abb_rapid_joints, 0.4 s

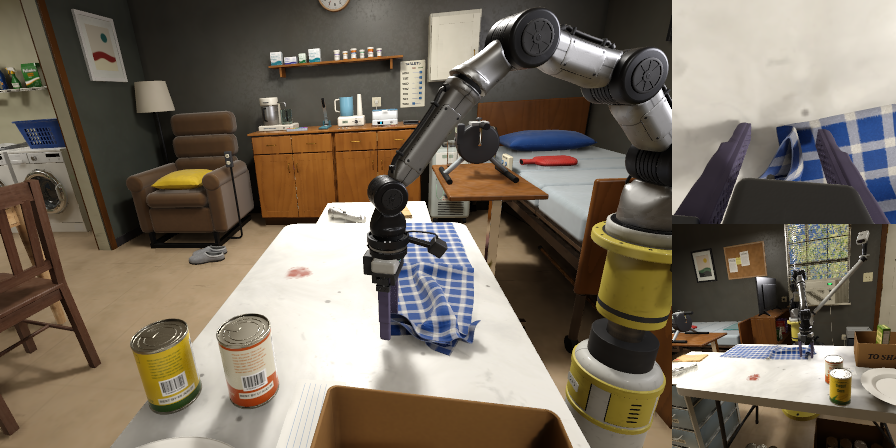R joints -16 42 21 79 0 39 28, 482 141 27, 0 0 -100, -21 -98 0, 57. Camera 476 694 419, 16 -93 -34, -99 -14 -6
MoveAbsJ [-16.3,41.8,21.3,78.5,0.2,38.6,28.0], vmax, fine, tool0;
g_MoveTo 56.6;

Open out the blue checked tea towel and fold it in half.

g_MoveTo 32.6;
